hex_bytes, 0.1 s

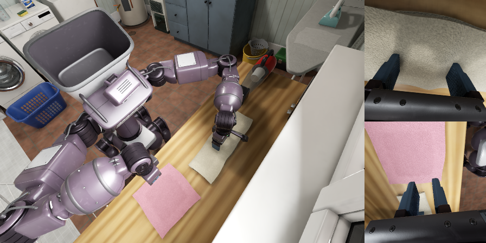R -187 645 205, -1 100 0, -75 -1 66, 26. L 109 800 419, -1 100 -1, -62 -1 -78, 85. Camera 820, -9 82 56, 99 11 0

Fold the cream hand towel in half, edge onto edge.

7FF800800800800800B8E7F28007F6800800800351
